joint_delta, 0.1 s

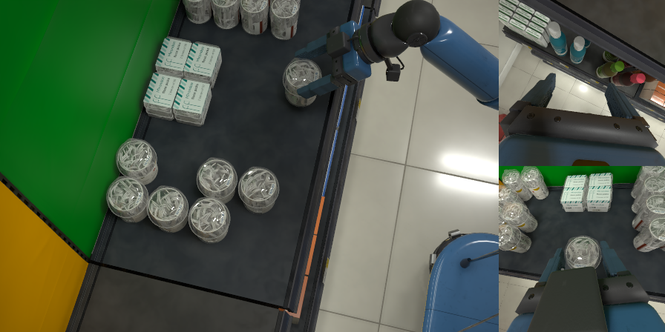R joints -1 25 104 11 -80 -11, 704 -159 97, 74 20 -64, 26 -97 0, 68. L joints 52 34 90 18 -100 153, 505 649 54, 47 12 -87, 30 -95 3, 94. Torso joints 818. Camera 636 446 1101, 11 -37 -92, -97 -24 -2

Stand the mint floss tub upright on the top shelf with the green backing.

R511487486508525486490
